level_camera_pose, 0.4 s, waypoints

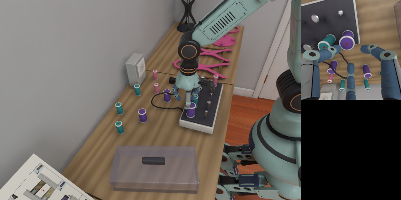R 99 572 582, 0 100 0, -90 0 -45, 49, tips 0 -33 147, 28 16 147, -28 16 147. Base. Camera 716, -6 69 72, 100 9 0
R525643395500600500410500455049t500500500i500500500m500500500 B500500500

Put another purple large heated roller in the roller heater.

R485651401500600500428500430050
